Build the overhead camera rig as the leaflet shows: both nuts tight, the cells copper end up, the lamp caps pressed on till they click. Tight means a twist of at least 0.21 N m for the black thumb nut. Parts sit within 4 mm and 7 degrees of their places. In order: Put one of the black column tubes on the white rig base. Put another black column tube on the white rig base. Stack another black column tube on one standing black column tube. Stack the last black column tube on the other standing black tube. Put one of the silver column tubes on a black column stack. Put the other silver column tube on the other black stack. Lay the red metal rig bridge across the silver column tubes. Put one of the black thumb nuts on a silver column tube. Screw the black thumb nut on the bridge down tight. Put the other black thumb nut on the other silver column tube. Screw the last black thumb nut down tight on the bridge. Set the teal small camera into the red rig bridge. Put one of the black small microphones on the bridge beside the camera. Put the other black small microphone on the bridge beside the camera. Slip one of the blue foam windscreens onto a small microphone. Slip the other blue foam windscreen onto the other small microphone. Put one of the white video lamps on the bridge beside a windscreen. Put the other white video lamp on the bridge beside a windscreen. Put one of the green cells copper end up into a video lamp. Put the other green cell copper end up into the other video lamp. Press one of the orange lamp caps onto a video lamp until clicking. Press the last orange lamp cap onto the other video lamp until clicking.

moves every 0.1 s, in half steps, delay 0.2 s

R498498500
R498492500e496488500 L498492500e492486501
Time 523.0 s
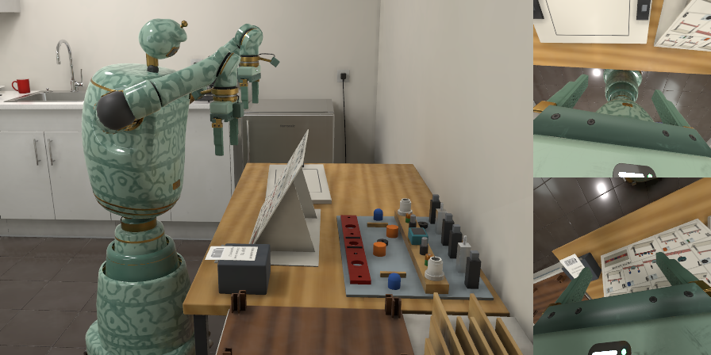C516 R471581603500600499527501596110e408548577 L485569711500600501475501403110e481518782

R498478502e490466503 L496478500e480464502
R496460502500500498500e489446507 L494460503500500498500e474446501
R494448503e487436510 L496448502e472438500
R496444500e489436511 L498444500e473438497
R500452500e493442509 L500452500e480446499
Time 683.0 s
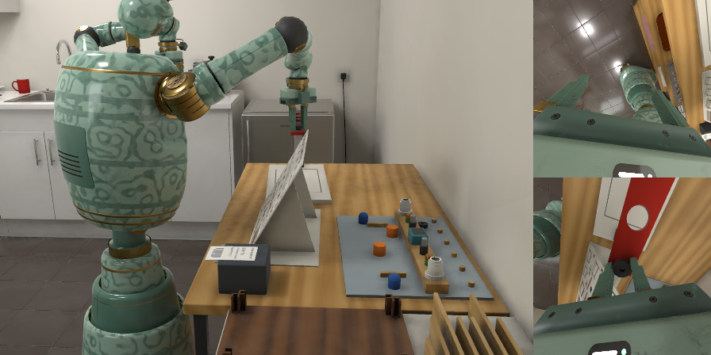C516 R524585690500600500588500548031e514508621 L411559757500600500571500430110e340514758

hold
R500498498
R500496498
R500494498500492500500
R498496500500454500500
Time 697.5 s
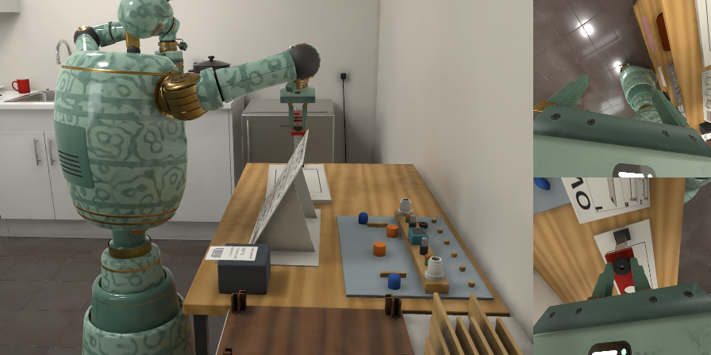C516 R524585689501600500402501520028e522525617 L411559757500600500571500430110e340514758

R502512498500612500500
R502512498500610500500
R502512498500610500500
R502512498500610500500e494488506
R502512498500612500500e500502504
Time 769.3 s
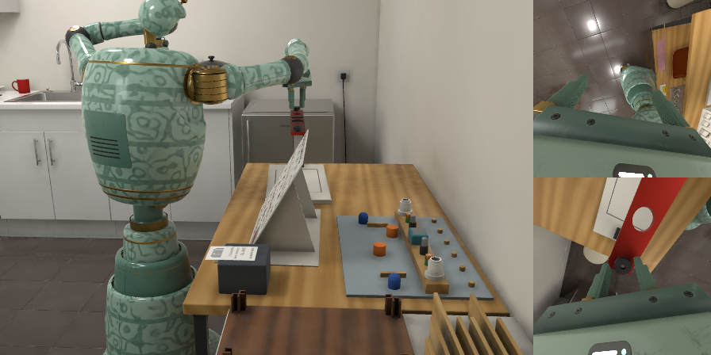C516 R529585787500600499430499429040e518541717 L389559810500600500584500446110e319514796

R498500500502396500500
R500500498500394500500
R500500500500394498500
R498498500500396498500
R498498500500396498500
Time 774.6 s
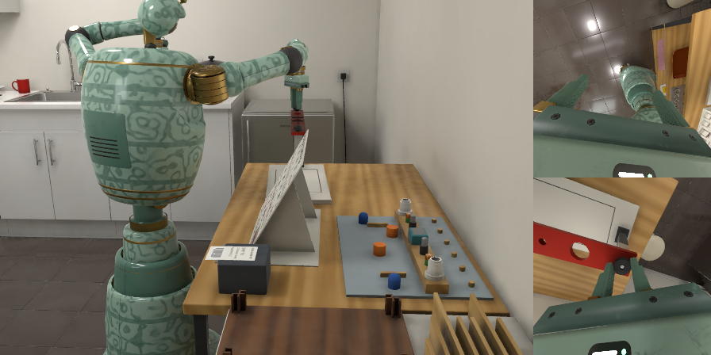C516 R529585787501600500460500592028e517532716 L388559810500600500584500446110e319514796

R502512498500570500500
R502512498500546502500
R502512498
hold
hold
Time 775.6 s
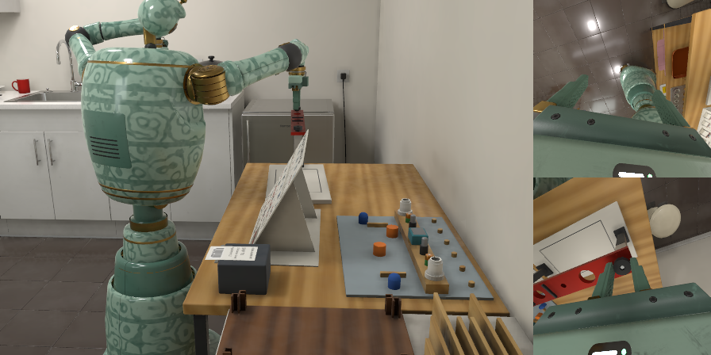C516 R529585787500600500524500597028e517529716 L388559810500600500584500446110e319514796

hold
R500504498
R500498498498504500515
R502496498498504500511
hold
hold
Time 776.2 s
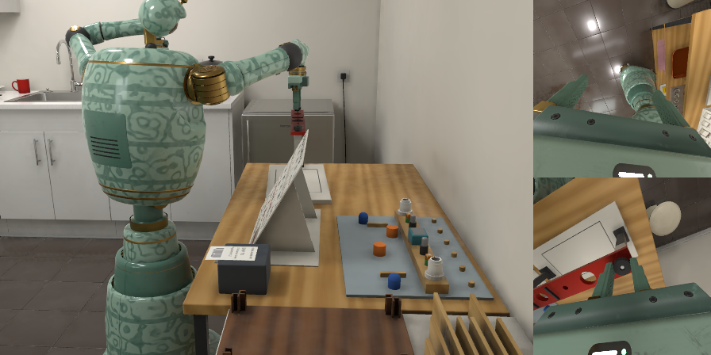C516 R529585787500600500527500596028e517529715 L389559810500600500584500446110e319514796

hold
hold
R498500498500494500500
R498500498500460500500
R498500500500424500500
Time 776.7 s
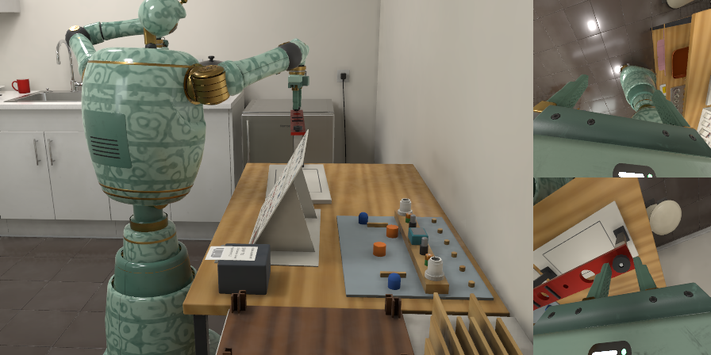C516 R529585787500600500526500597039e517528715 L389559810500600500584500446110e319514796

R500500500500408500500
R500500500500406500500
R500500498500404500500
R500500498500404500500e502512500
R500500500500406500500
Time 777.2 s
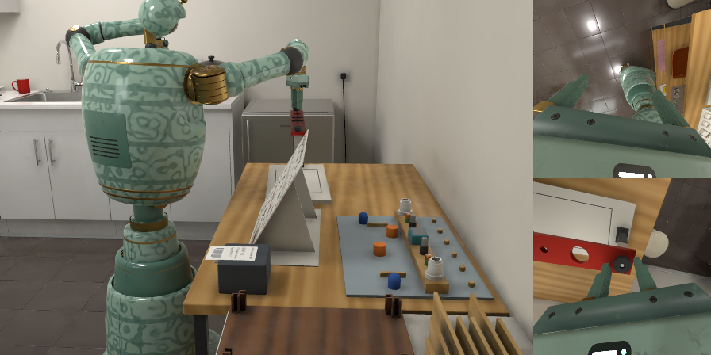C516 R529585787500600500449500586039e518533715 L389559810500600500584500446110e319514796

R498498500500406500500
R498500498500404500500
R500500500500404500500
R500500500500404500500
R498496500502412498500
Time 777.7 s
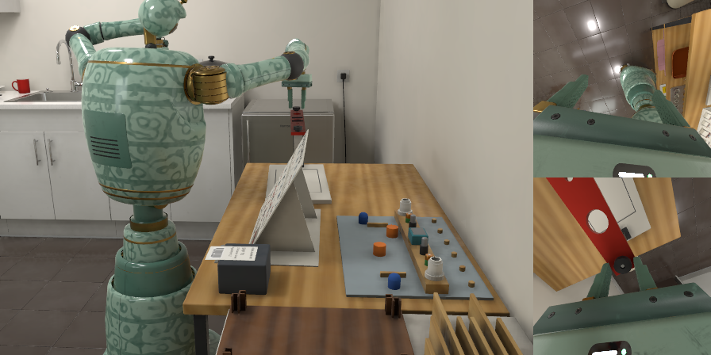C516 R529585787500600500403500524039e518536716 L388559810500600500584500446110e319514796

R498482498502444498500
R503466495500478500505
R510458480498492500500
R523462460497490497510
R539480433497482495500
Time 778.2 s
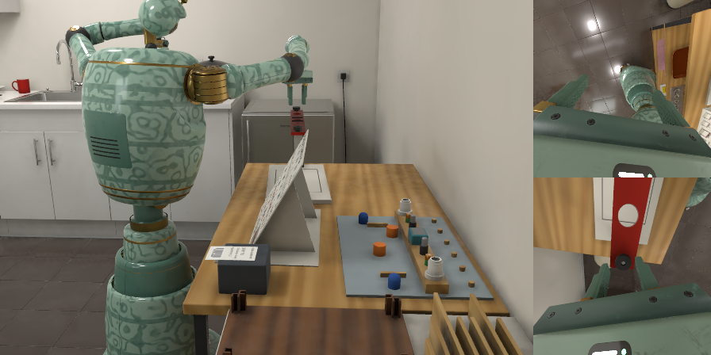C516 R530580786500600500404500471044e518538716 L389559810500600500584500446110e319514796

R551498413495474493510
R557506404495472493500
R557508404495472495508
R557510404495470495500
R557512404493470494500
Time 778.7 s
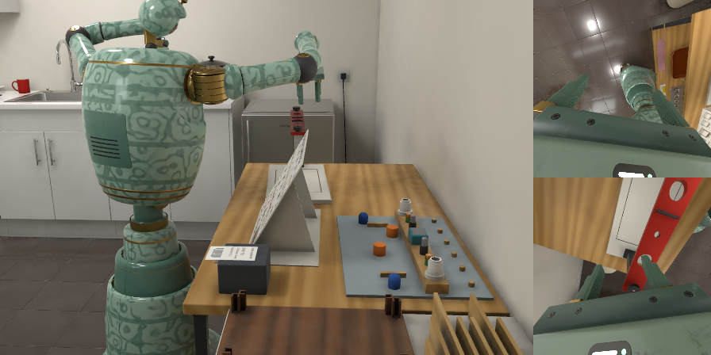C516 R543577763506600497413504450072e530538695 L389559810500600500584500446110e319514796

R557514404493472494500
R557516406495472493500
R555520405495472493500
R555520405495472495500
R557520406495472495500
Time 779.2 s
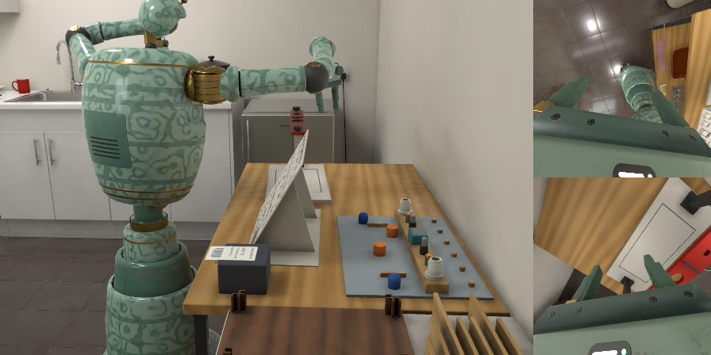C516 R558581738514599496430506429072e535543672 L389559810500600500584500446110e319514796

R556522408495470493500
R556522408495470493500
R554520407495472493500
R554520407495472493500
R556522408495472493500
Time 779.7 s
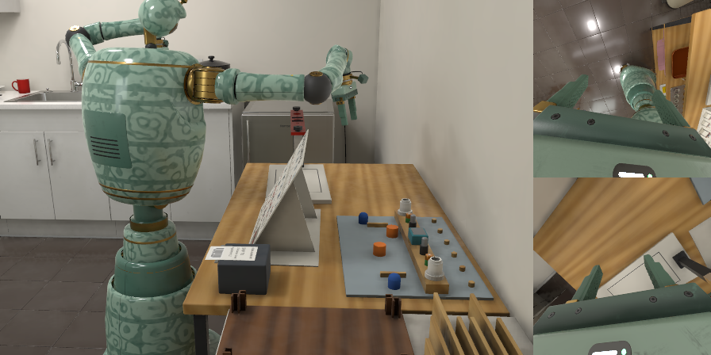C516 R572587715519598496450506414072e534547655 L389559810500600500584500446110e319514796

R556522408495472493500
R554520409497470493500
R554520407497470493500
R556520408496472491500
R556520408496472491500
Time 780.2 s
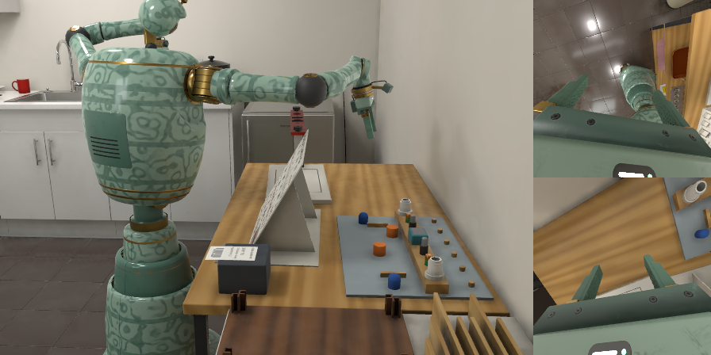C516 R588593688527596498478504403072e527546634 L389559810500600500584500446110e319514796

R556520410496470491500
R553520413495472493500
R548518418497474493500
R538514438499480494500
R525508458499488496500
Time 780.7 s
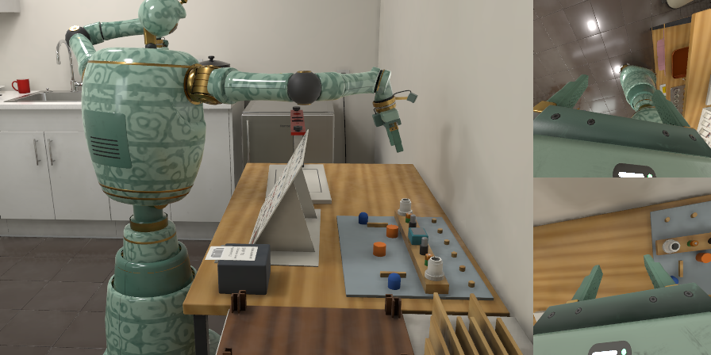C516 R601598666532595501501501400072e523543627 L389559810500600500584500446110e319514796

R512504480498494498500
hold
hold
hold
R498500500
hold
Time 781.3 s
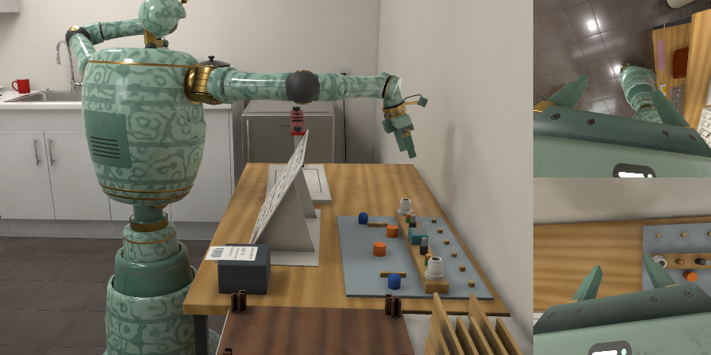C516 R606599658534594503510499400072e522543625 L389559810500600500584500446110e319514796

B496497495
B488491488
B480486479
B473481472
B467478467
B464476465
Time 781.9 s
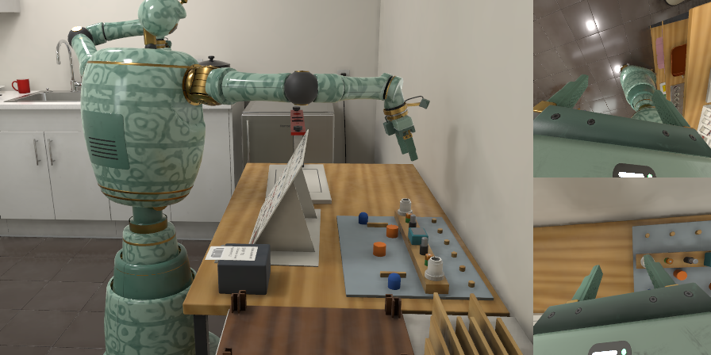C516 R605599642534594501505499400072e519543609 L394559803500600500582500442110e325514791

B465477464
B467478466
B471480471
B477484477
B486490485
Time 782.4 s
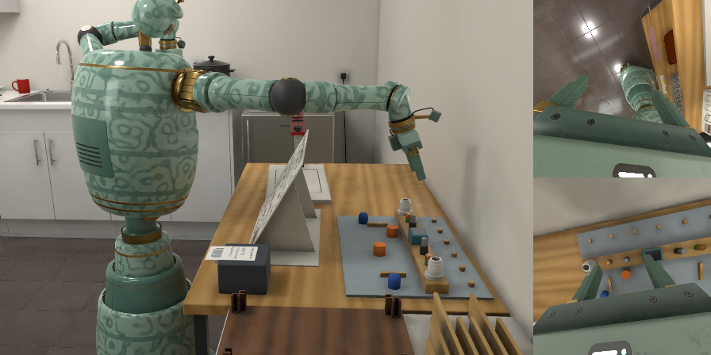C516 R597600594534594497493500400072e508543573 L409558780500600500574500433110e338514777

hold
hold
hold
hold
hold
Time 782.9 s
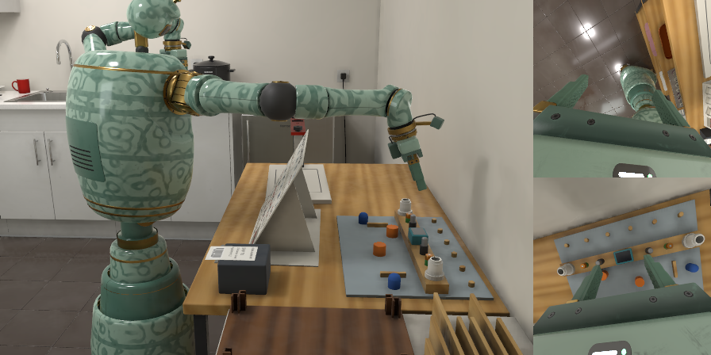C516 R593599581534594496489500401072e505543566 L412559774500600500571500430110e341514775

hold
hold
R500514502
R502536500
R504562502
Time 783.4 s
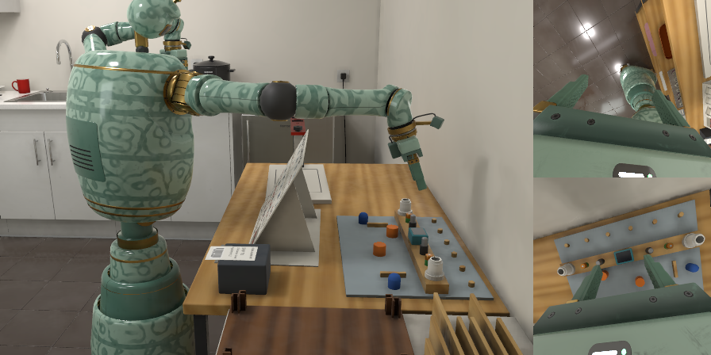C516 R594599581534594496489499401072e505543566 L412559774500600500571500430110e341514775

R506582504500498500500
R506590504
R506586504
R504568502
R502546500
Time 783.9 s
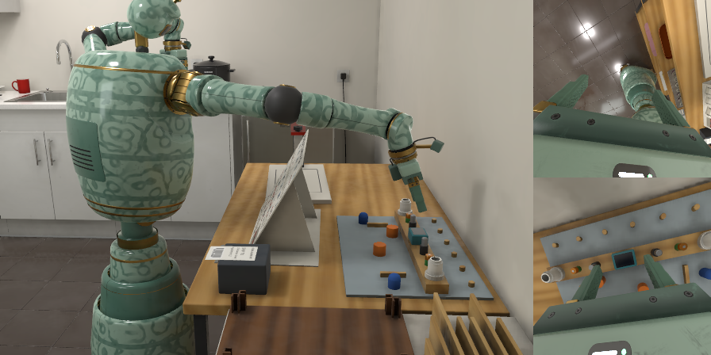C516 R595617582534594496490500400072e508546569 L412559774500600500571500430110e341514775

R500522500
R500506500
hold
R500498500502498500500
hold
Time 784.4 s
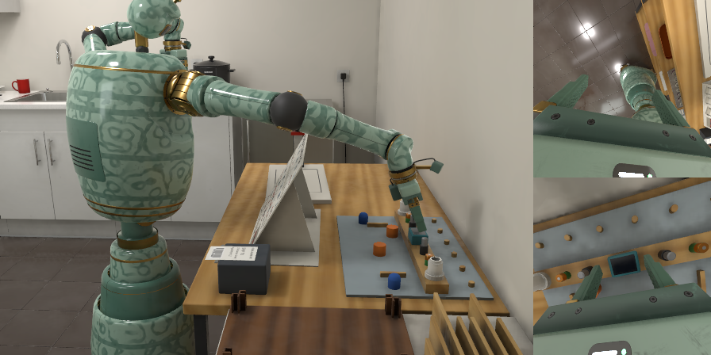C516 R596628582534594496490500400072e511550572 L412559774500600500571500430110e341514775

R500500498500500500500
hold
R498510500
R498520498498498500500
R500528498
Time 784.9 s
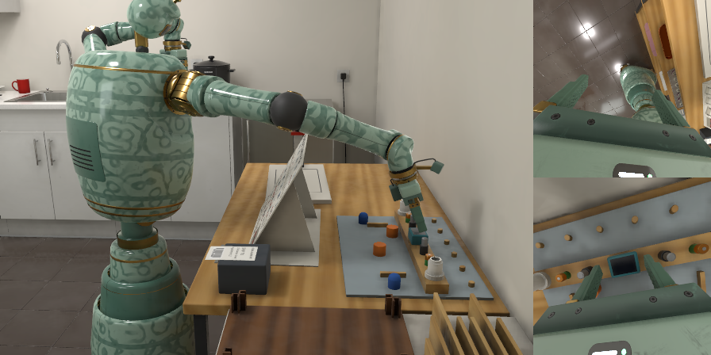C516 R596628582534594497491500400072e511550572 L412559774500600500571500430110e341514775

R500530498498500500500
R500526498
R500518500
hold
hold
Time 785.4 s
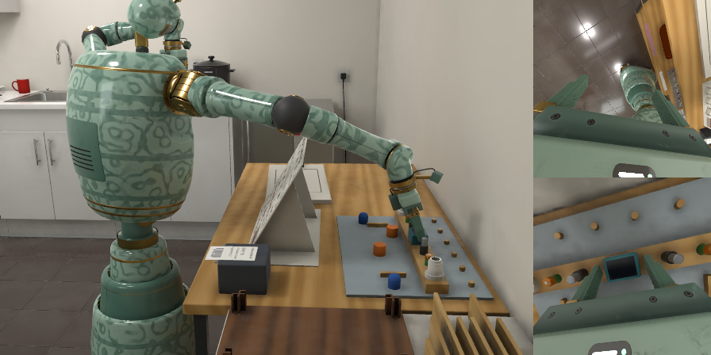C516 R596635582534594496492499400072e512553575 L412559774500600500571500430110e341514775

R500498500500500500460
R500500500500500500460
R500500500500500500460
R498500500500500500490
R500500500500500500490
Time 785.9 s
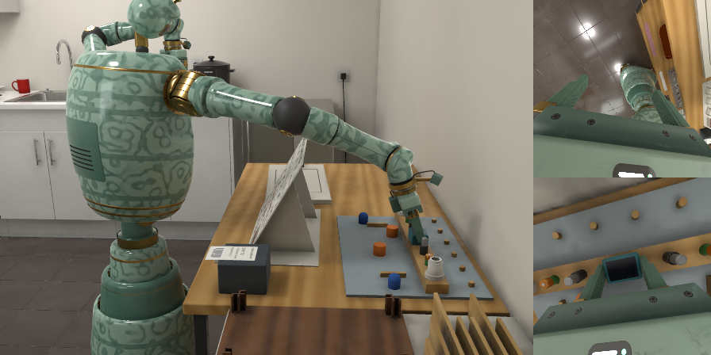C516 R596636582534594496492498400057e512553575 L412559774500600500571500430110e341514775

R500500500500500500490
hold
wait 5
R500502498
hold
hold
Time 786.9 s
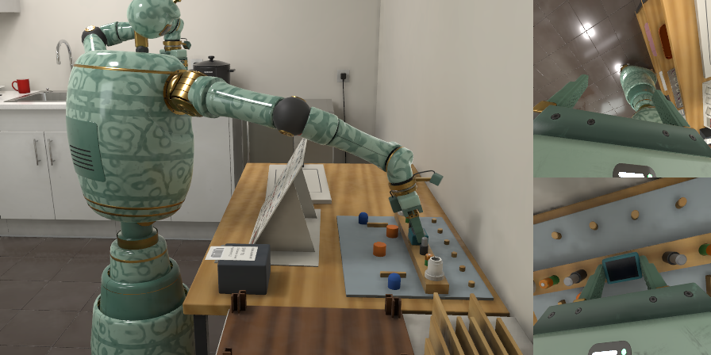C516 R596636582534594496492498400057e512553575 L412559774500600500571500430110e341514775

hold
R500484498
R498462500
R494440508
R486428520
R474434548
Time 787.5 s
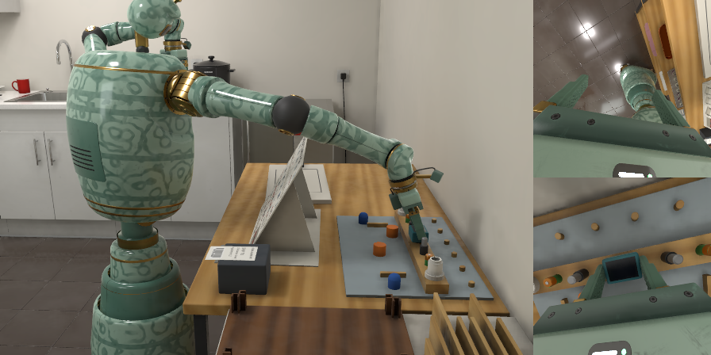C516 R596631582534594495492498400057e511550572 L412559774500600500571500430110e341514775

R460446574
R454452590500498502500
R450454594
R450456594
R450456596
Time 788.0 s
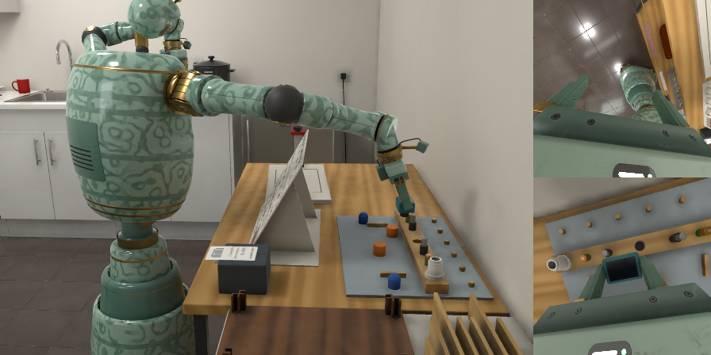C516 R588616596534594495492498400057e507545568 L412559774500600500571500430110e341514775

R450456596
R450456596
R450456596500498502500
R452456596
R452456596
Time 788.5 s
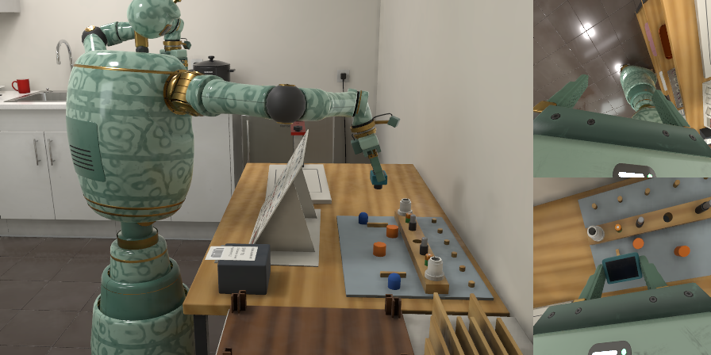C516 R576605621534594496492499400057e509545570 L412559774500600500571500430110e341514775

R450456596e536512552
R450456594500498500500
R450452596
R450454596
R452456594
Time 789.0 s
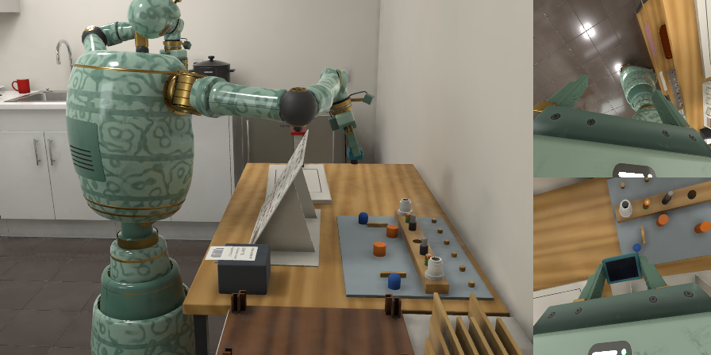C516 R562592649534594497493499400057e519550586 L412559774500600500571500430110e341514775

R452456592
R452456592
R452456594
R452456594500498500500
R452460594
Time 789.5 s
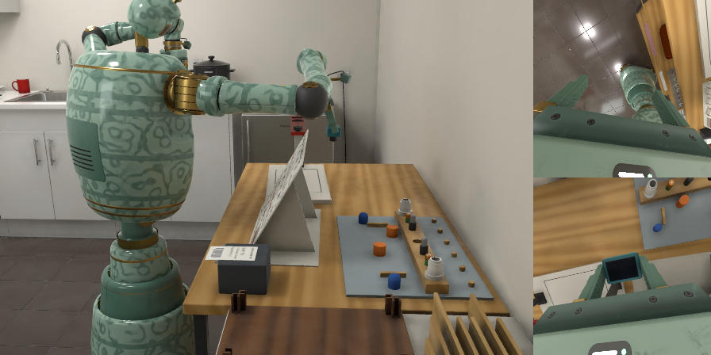C516 R549581675534594497493499400057e527546609 L412559774500600500571500430110e341514775

R450466592
R450474592
R452480594
R452486594
R452494594502498498500
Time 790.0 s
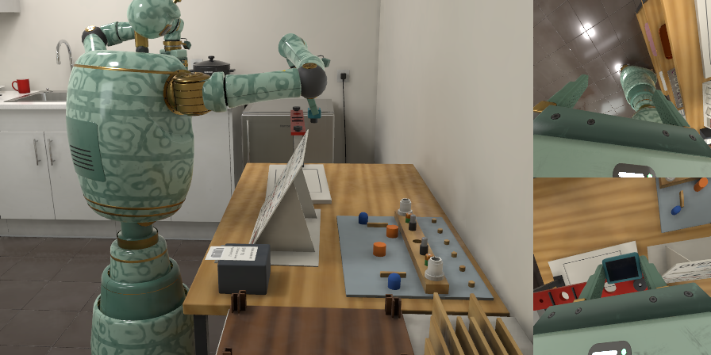C516 R537573698534594497494499400057e527538630 L412559774500600500571500430110e341514775

R450502594
R450508596
R454514592e456514594
R458518584
R466518566
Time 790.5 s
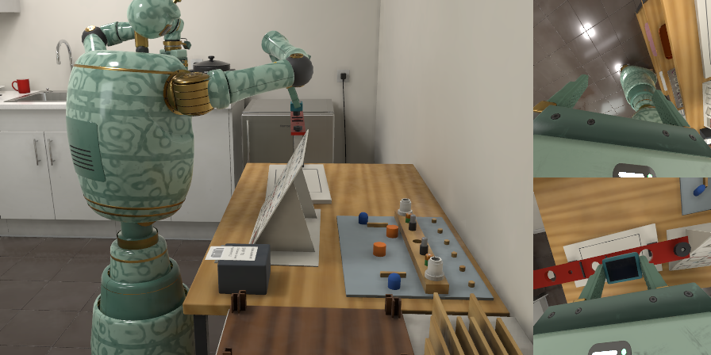C516 R524572723534594497494499400057e519534655 L412559774500600500571500430110e341514775

R478514544
R490508522
hold
hold
hold
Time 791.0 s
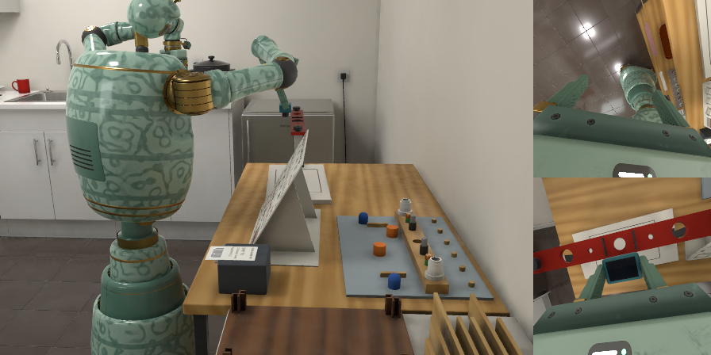C516 R517576739534594497494499400057e510538670 L412559774500600500571500430110e341514775

hold
hold
R514498498
R530498496
R544498494
R548500494
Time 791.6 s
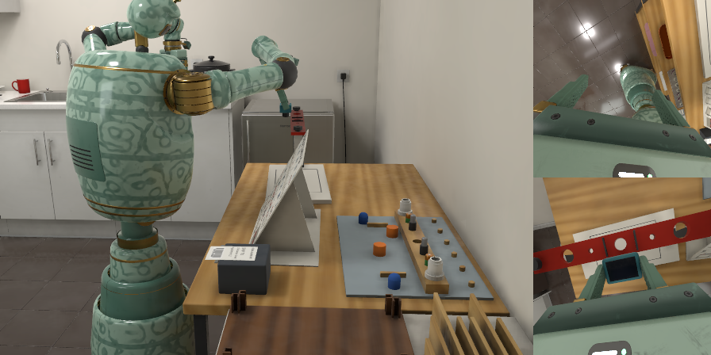C516 R519576739534594498495500400057e510538670 L412559774500600500571500430110e341514775

R534506496
R516512498
R504508500
R500502500
hold
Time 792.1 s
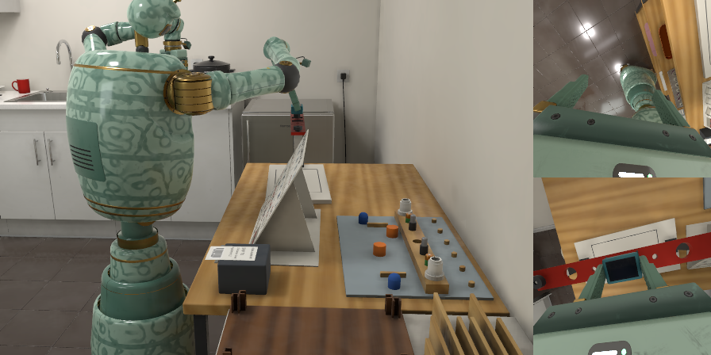C516 R528578738534594497494499400057e512541669 L412559774500600500571500430110e341514775

hold
R498500500
R498506500502498502500
R500510500
R500510498
R500508498
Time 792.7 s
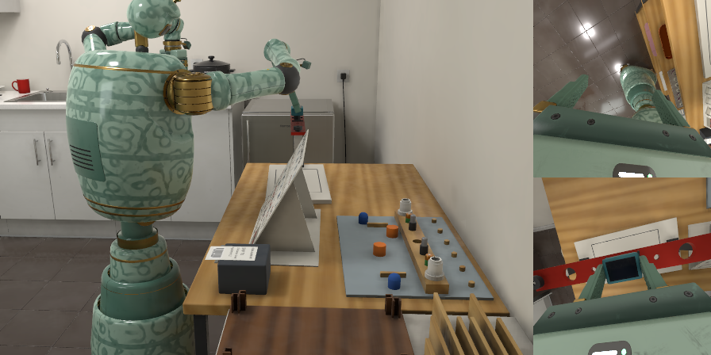C516 R527579738533594499495500400057e512542668 L412559774500600500571500430110e341514775

R498510498
R500510500
R500510500
R498510500
R498510498
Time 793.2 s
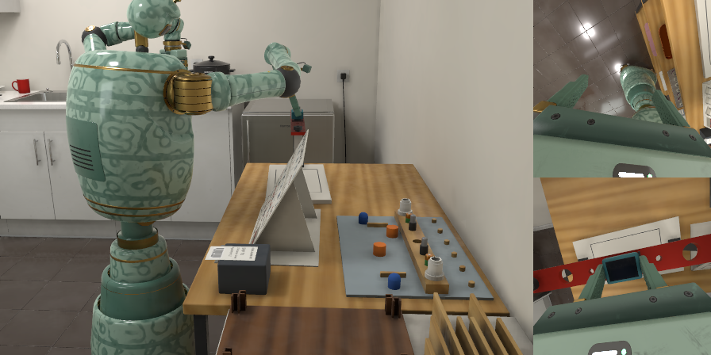C516 R528582738533594499495500400057e512544668 L412559774500600500571500430110e341514775

R500506498
hold
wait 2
R500502498500502502515
R500500498500502502510
R500500500502500500500
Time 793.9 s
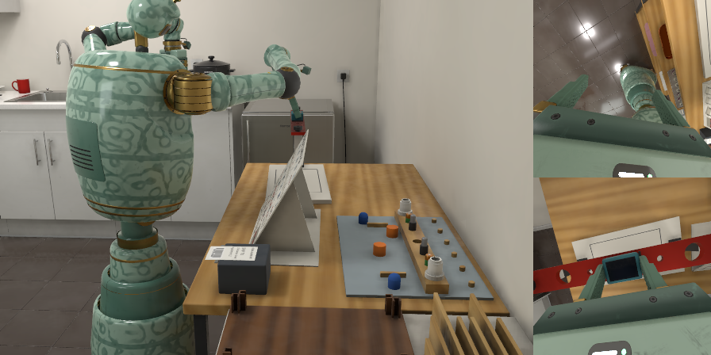C516 R528583738534594498495500400057e512545668 L412559774500600500571500430110e341514775

hold
R498496498
R500482498
R500466496500500500495
R504454482
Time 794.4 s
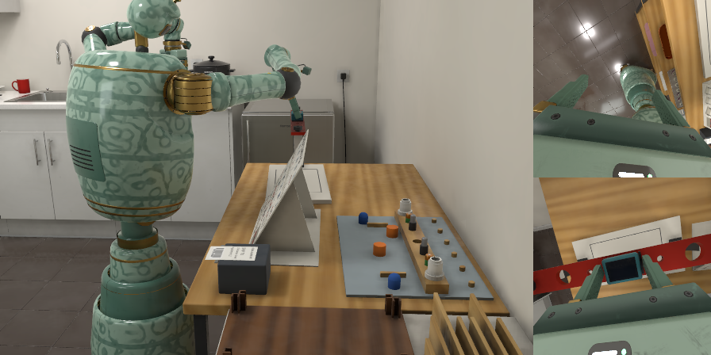C516 R528584738534594499495501400067e512545668 L412559774500600500571500430110e341514775

R512454462500502502488
R526470434
R536488410500504502488
R538502396498504502500
R536506394498504504496e540512402
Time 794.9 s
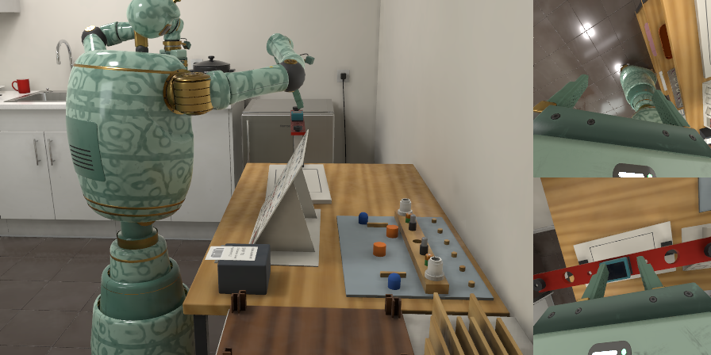C516 R530574730533594499494501400050e517539661 L412559774500600500571500430110e341514775

R534512396498504504500
R534520398498504504500
R534524398500504504500
R532530398500504504500
R530534398498504504500
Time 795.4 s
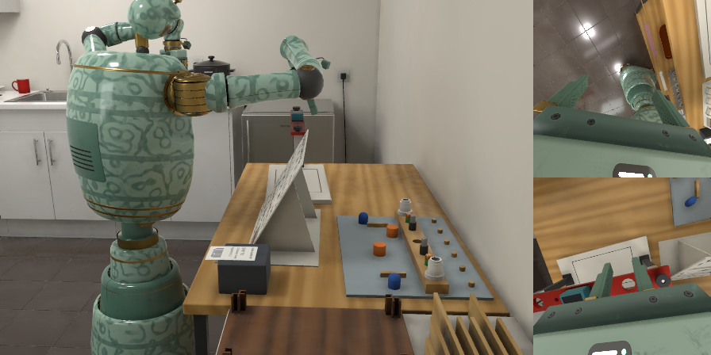C516 R540576703531595498491501400034e527541635 L412559774500600500571500430110e341515775

R530536398498504504500
R530536400500504502500
R528536400500504502500
R528534400500504504500
R528534400500504504500
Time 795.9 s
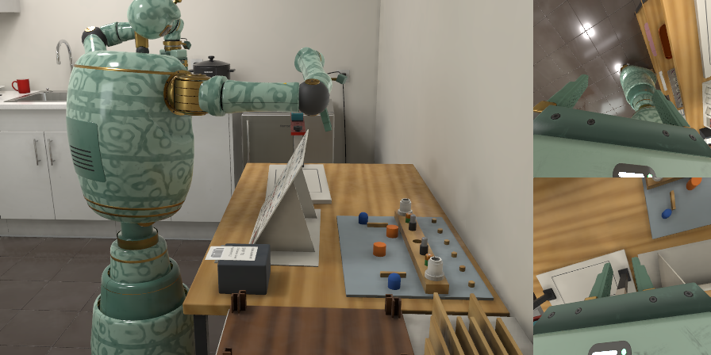C516 R549586674529596497487501401034e526549603 L412559774500600500571500430110e341515775

R530534400500504502500
R530534400500504502500
R528534402500506502500
R528534402500506502500
R530534400500504502500
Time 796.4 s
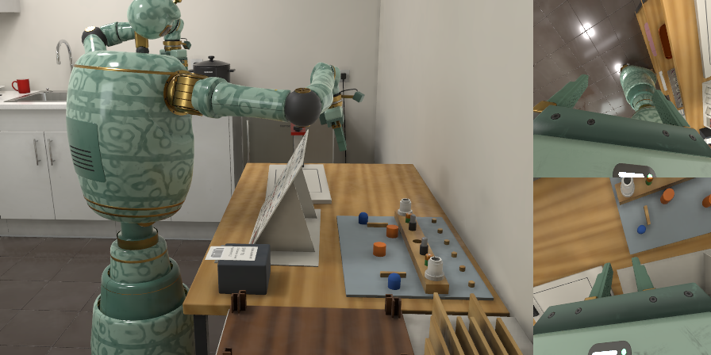C516 R557595647526596496484501401034e516549580 L412559774500600500571500430110e341515775

R530534400500504502500
R530534400502504502500
R528532402502504502500
R528532402500504502500
R530534402500504502500
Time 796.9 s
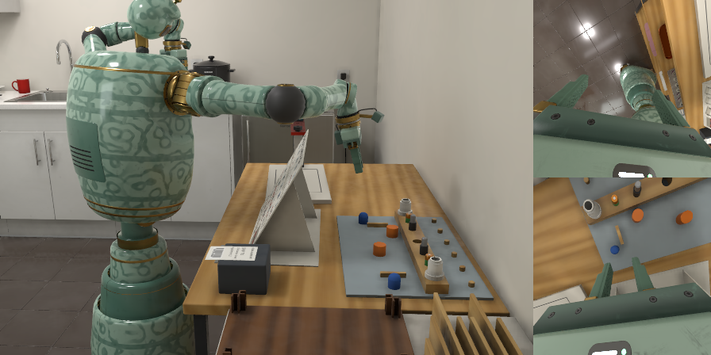C516 R564604623524597496480501402034e507544568 L412559774500600500571500430110e341515775

R530534402500504502500
R530532402500504502500
R530532400500504502500
R530534402500504500500
R528532406500504500500
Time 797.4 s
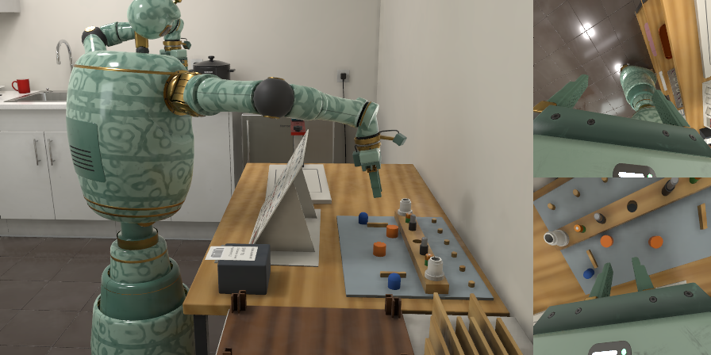C516 R573613593521598495477500403034e501540562 L412559774500600500571500430110e341515775

R526528414
R520522434500502500500
R512516456500502500500
R506506480
R502500494
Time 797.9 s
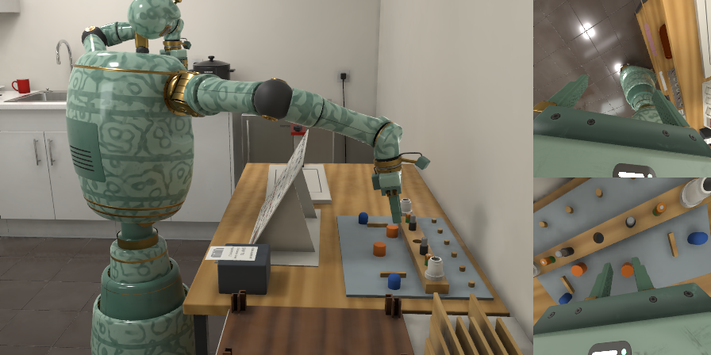C516 R579621571520598495474500403034e502542563 L412559774500600500571500430110e341515775

hold
hold
B499500505
B499500519
B499501536
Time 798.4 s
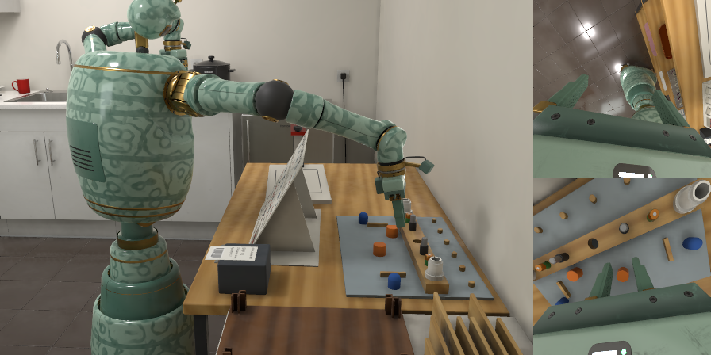C516 R580621570520598495474500403034e503542564 L411559774500600500572500430110e340515774

B498501548
B498501549
B498501540
B499500522
hold
